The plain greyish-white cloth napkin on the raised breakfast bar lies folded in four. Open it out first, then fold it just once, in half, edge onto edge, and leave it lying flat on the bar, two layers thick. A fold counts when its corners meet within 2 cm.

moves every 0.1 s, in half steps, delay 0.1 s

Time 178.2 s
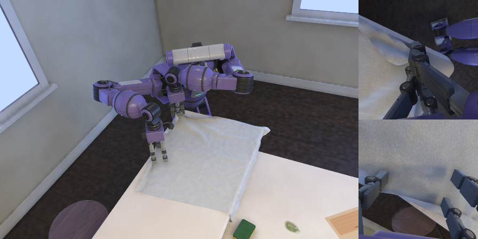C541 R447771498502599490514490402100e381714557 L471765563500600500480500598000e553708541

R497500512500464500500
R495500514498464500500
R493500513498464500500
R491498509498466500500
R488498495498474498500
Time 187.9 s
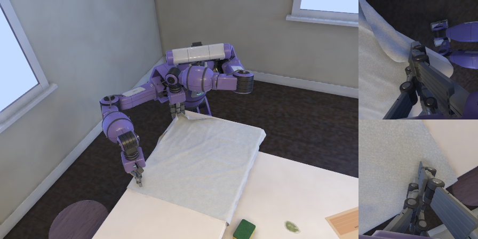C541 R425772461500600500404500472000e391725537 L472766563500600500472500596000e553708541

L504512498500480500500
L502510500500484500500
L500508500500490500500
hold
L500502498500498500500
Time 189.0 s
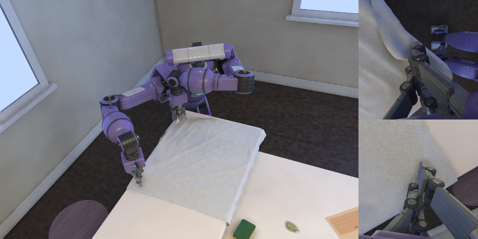C541 R425772461500600500404500472000e391725537 L473770563500600500457500590000e554708541

L502494498500494500540
L502492496500494500540
L502486494500492500538
L507474491500490500500
L509460485500488500500
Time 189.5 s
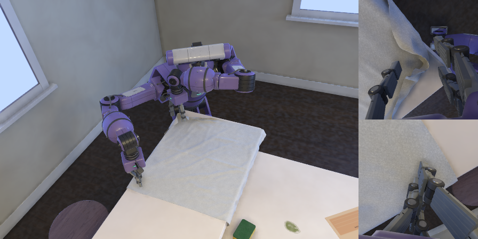C541 R425772461500600500404500472000e391725537 L473767562500600500452500588072e555706542

L513454483500490498500
L514454481500492498500
L511466487
L505486492
L500498498500500500500
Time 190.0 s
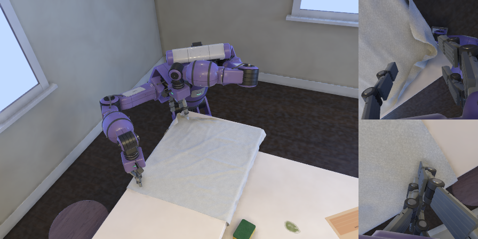C541 R425772461500600500404500472000e391725537 L477756558500600500445500583076e560701545

hold
hold
hold
L508500479498504498508
L515500457496510498500
L521502441494512498500
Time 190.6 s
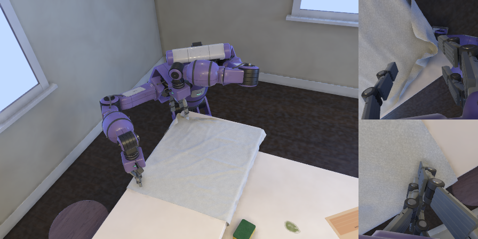C541 R425772461500600500404500472000e391725537 L477756556501600499446501584076e560701545

L525502434492514495500
L526502432492514495500
L523504434492514495500
L521514441492510497500
L516528453494506498500
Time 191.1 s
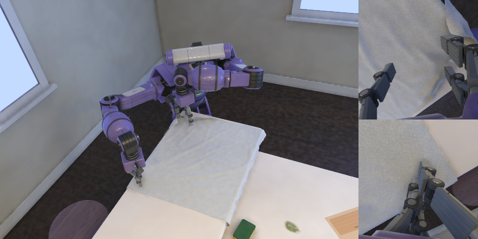C541 R425772461500600500404500472000e391725537 L484757537504600492458508590084e566706544

L511538465
L508544475
L505540484
L503532492
L498522498
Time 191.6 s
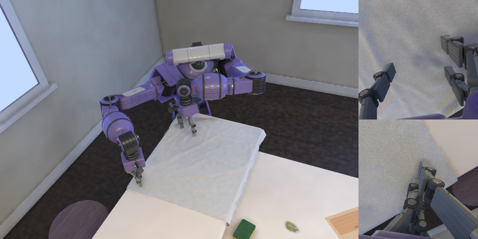C541 R425772461500600500404500472000e391725537 L487766530504599491460510591084e568711542

L498514498
L500512498
L500510500
L500508500
L500506498500502500500
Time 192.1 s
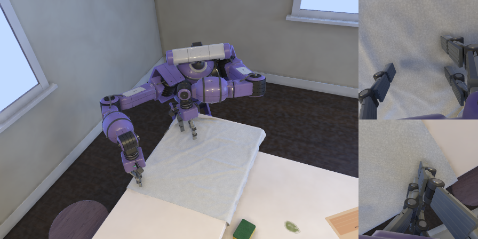C541 R425772461500600500404500472000e391725537 L487770530504599490460510591084e568714542

L502504494
L507502493500502500500
L511502487
L514502481500504500500
L518502475500506500500e518498505
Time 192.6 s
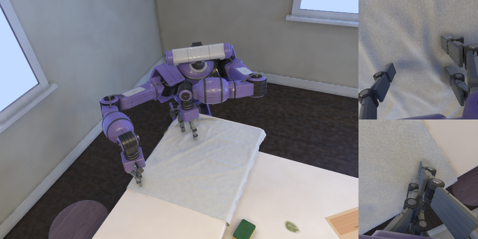C541 R425772461500600500404500472000e391725537 L488771528504599491461510592085e570715542

L522502472498506500500
L524502472498504498500
L522502472500504498500
L520502474500506500500
L518502477
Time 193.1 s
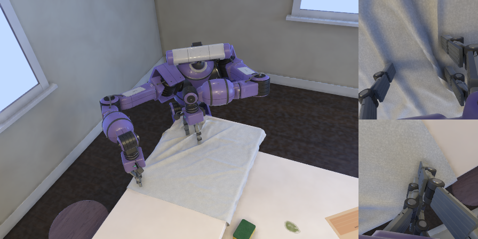C541 R425772461500600500404500472000e391725537 L494771522504600491466510593085e574715543

L513502485498502500500
L509500491
L504498496
L500496500498498500500
hold
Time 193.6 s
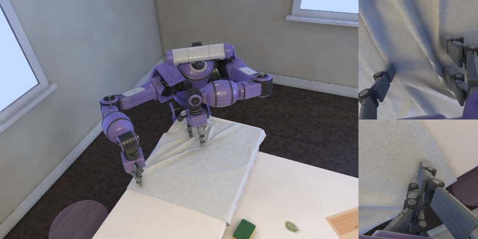C541 R425772461500600500404500472000e391725537 L497771518503600491468510594084e577716544

hold
hold
hold
L500500500
hold
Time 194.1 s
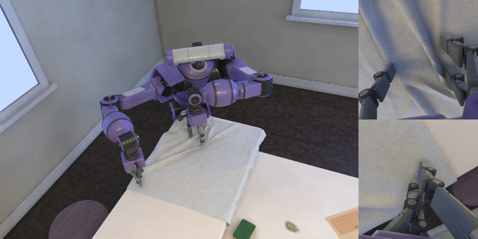C541 R425772461500600500404500472000e391725537 L497770518503599490467511594084e577715544

hold
L493500509500498500516
L488502519
L484502529500498498500
L481502533498496498500
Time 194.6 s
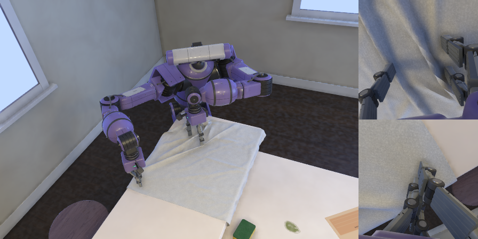C541 R425772461500600500404500472000e391725537 L496770521503599490466511593085e576715544

L479502536
L477502536500498500500
L477502536502498500500
L477502538
L477502538502500500500
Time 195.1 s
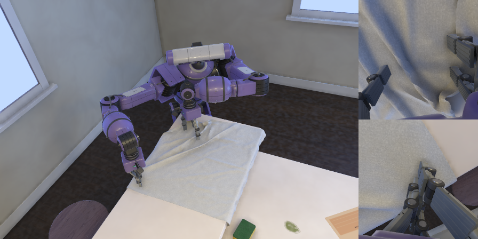C541 R425772461500600500404500472000e391725537 L490771532505599489464512592100e570713543

L475502538504500502500
L475502538
L475502538
L475502540502500500500
L477502538504500500500
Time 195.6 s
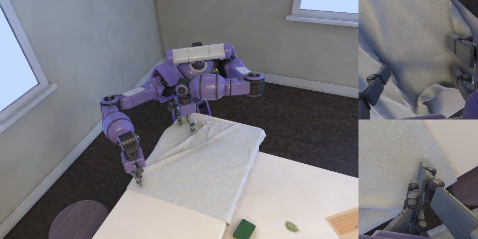C541 R425772461500600500404500472000e391725537 L483771543504599491463510592100e564712541

L479502538
L479502536502500502500
L479502536502500502500e480488500
L481502537504500500500
L483502537
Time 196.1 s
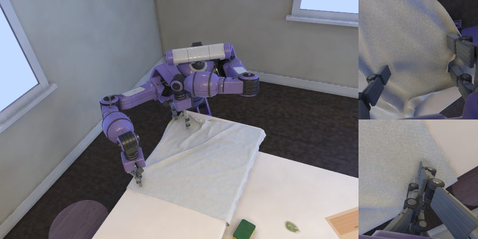C541 R425772461500600500404500472000e391725537 L478772552503600492463508593100e559711541

L481502537
L481502535502500502500
L483502533
L488502523502500500500
L491500515
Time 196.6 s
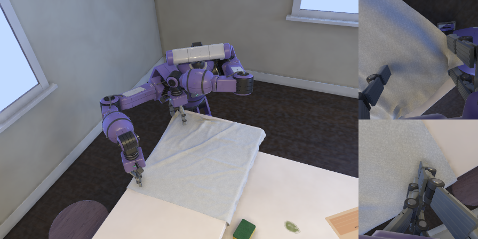C541 R425772461500600500404500472000e391725537 L474772562502600494463506593100e553709541

L495500508502500500500
hold
hold
hold
L498500498
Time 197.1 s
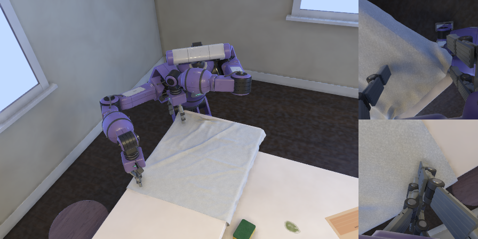C541 R425772461500600500404500472000e391725537 L473772564502600495463506593100e551709541

hold
hold
R498498498 L500494498502500502460
R498492498 L502488496504500502460
R498484500 L502484494506500502460
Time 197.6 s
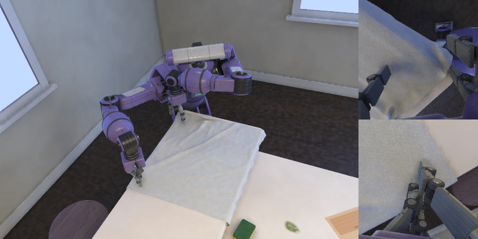C541 R425772461500600500404500472000e391725537 L472772564502600495463505593100e551709541

R498478502500498502500 L502482494508502503500
R494476500500498504500 L502482494508502503466
R492480499498498506500 L501482492508502503500
R488482499497496510500 L499482492510504503500
R484482501497496512500 L498484494512504505500
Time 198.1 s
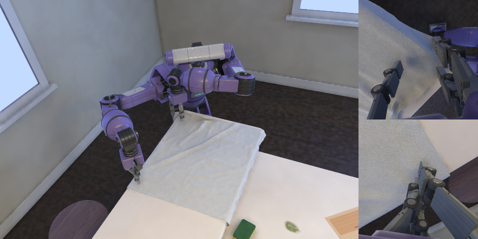C541 R424767461498600499404497471000e392724537 L473767562499600502464498593058e555710541

R484484501497498512500 L498484494512504505500
R484484501497498510500 L498484494510504505500
R488488501497498508500 L498488496508502503500
R492492501498498506500 L498494496506502500500
hold
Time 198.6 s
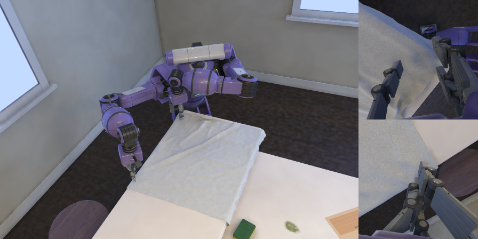C541 R420763461488599496406487469000e392722537 L472762561496599512468487594058e558713540

L500498500
hold
hold
hold
hold
R500508500500500500540 L500510500
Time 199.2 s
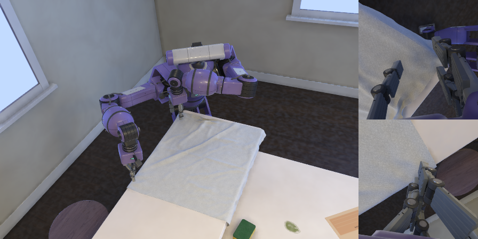C541 R420762461487599496406486468000e392722537 L472762561496599513468486594058e557713540

R500518500500500500540 L500518500
R500524500500500500540 L500524500
R500524500500500500540 L500524500
R500522500500500500540 L500522500
R500518500500500500537 L500518500
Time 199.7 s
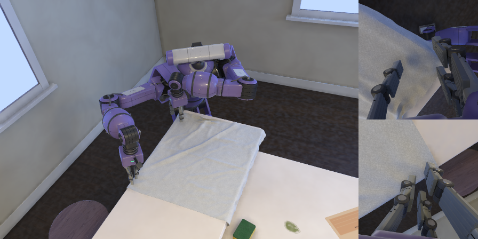C541 R420767461487599496406486468030e391723538 L472767561496599513468486594058e558716539

R500514500 L500514500
R500510500 L500510500
R502506498 L502506500
R504504498 L504504498
R510504497 L509502493
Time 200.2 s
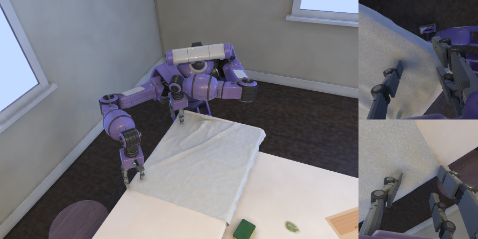C541 R420770461487599496406486468057e390724538 L472770561496599513468486594058e558718539

R517504493 L515502489
R525502488e515502483 L521502486
R531502484e520500480 L528502480
R537502483 L532502476
R539502483 L534502477
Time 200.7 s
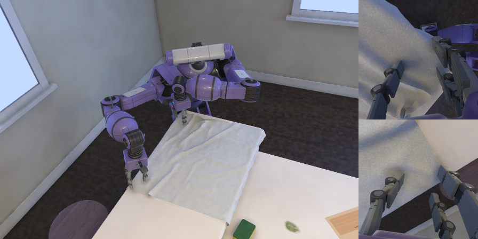C541 R425770459487599496406486468057e394724535 L477770558496599513469486594058e563719539

R537502485 L534502479
R533500485 L532502480
R527500488 L523502484
R521502490 L517500485
R513502493 L511500491
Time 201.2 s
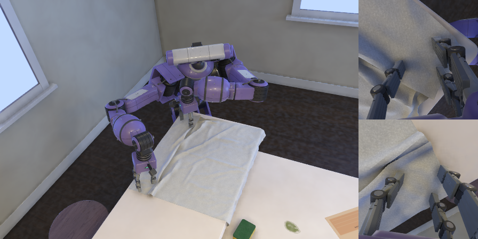C541 R434770455487599496406486468057e400726528 L485770552496599513469486594057e571721541

R506500496 L506500496
R500492500 L502492500
R496482500 L498480504
R494468500 L495468510
R494464500 L493466513
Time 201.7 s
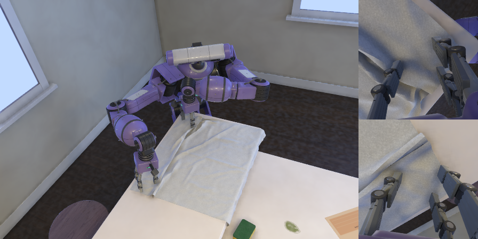C541 R435768454487599496406486468057e401726527 L487767551496599513468486594058e572719542

R496476500 L495478510
L498492502
hold
hold
R494506502502500494500 L499508508494502500500
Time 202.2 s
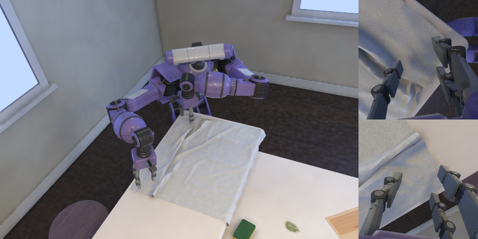C541 R435763454487599496406486468057e402725527 L486763553496599513468486594058e571717542

R488514503503500490500 L499514514490502497500
R480518504503500486500 L497518518486504495500
R478520504505500486500 L497520518486504495500
R482516503505500488500 L499518516488504497500
R490512503503500490500 L499514512492502497500
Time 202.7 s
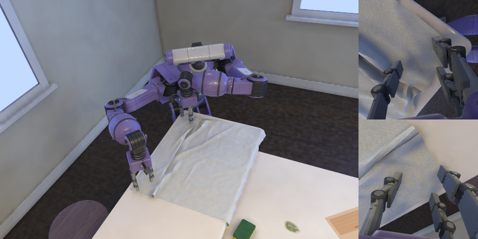C541 R431767455496600499405496468057e399726529 L485767556499600504471496595058e569715542

R496514502 L500512506
R498516500 L500514502498500500500
R498516500 L500514500
R500512500 L500512502e500500500
R500506500
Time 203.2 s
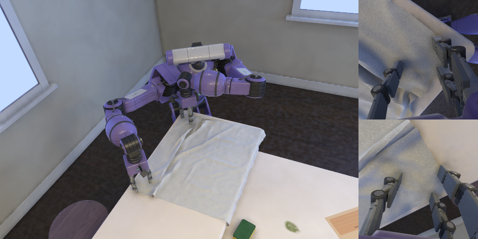C541 R429771455500600500405500468057e397727531 L485771558500600500471500596058e568715541

hold
hold
R498504498502500500490 L500502500500500500490
R496502498500500500490 L500502502500500500490
R496502498500500500490 L500500504500500500490
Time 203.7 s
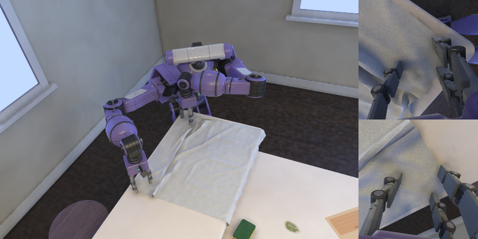C541 R429771455500600500405500468057e397727531 L485771558500600500471500596058e568715541

R496500500 L500500504500500500490
R496500498 L500500502500500500490
R496500498500500500490 L498500502500500500490
R496502498500500500490 L498502504500500500490
R496502500500500500490 L500502504500500500490
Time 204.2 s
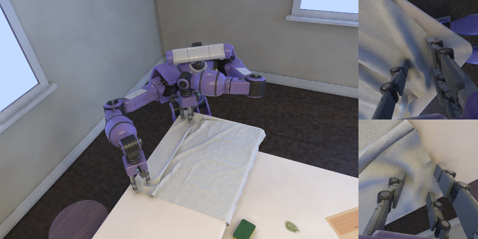C541 R428771455500600500405500468040e397727531 L485771559500600500471500596036e567714541

R498502500500500500490 L500502502500500500492
R500502498500500500492
hold
hold
R498502500500500500490 L500502500500500500490
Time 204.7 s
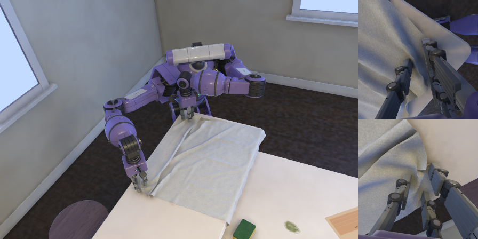C541 R428771455500600500405500468025e397727531 L485771560500600500471500596024e567714541

R496502500500500500490 L500502502500500500490
R496502498500500500491 L498502504500500500492
R496502498500500500493 L498502504500500500493
L500502504
R496504500500502500495 L500502504500500500495
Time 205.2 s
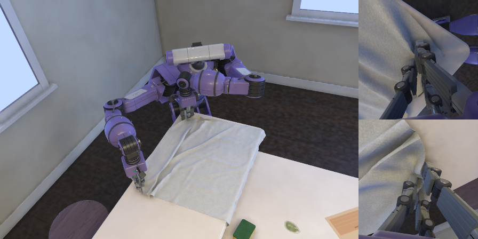C541 R427771454500600500405500468005e397727531 L484771560500600500471500596004e567714541

R496504498 L498502504
R496504498 L498502504
L500502502
R500502500 L502502498
R502502500
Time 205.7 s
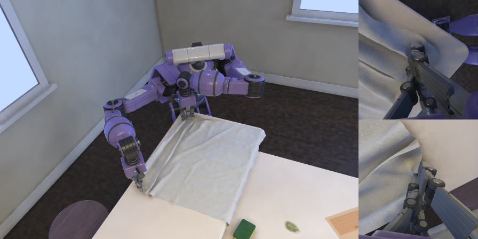C541 R427772454500600500405500469000e397727531 L484772561500600500471500596000e566714541

hold
hold
hold
hold
R500498498500498500540 L500498500500500500540
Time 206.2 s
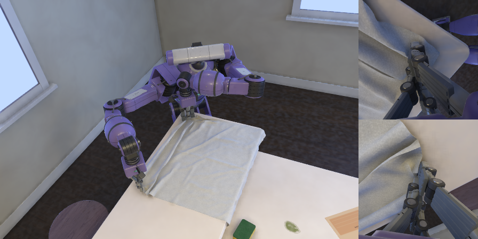C541 R427772454500600500405500469000e397727531 L484772561500600500471500596000e567715541

R502496500500498500540 L500496498500500500540
R506492500500500500540 L502492494500500498540
R508490503500500500540 L503490492500500498540
R512488505500500500540 L503488488500500500540
R514490505500500500540 L505488486500500500540
